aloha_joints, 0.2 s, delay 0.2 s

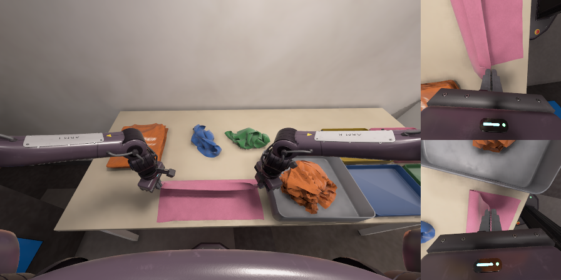R joints 94 49 -124 111 -60 -8 41, 401 -221 121, 0 0 -100, -95 -31 0, 2. L joints 90 51 -119 111 -63 -10 44, 397 225 122, 0 0 -100, -97 25 1, 2. Torso joints 841. Base. Head 0 50. Camera 133 0 752, 64 0 -77, 0 -100 0
[1.570, 0.891, -2.070, 1.945, -1.104, -0.178, 0.764, 0.02, 1.643, 0.851, -2.167, 1.941, -1.042, -0.145, 0.722, 0.02, 0.841, 0.000, 0.000, 0.000, 0.000, 0.874]

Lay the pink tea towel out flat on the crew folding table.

[1.499, 0.908, -2.144, 2.005, -1.007, -0.293, 0.562, 0.00, 1.541, 0.890, -2.198, 2.001, -0.970, -0.274, 0.496, 0.05, 0.845, 0.000, 0.000, -0.001, 0.000, 0.875]
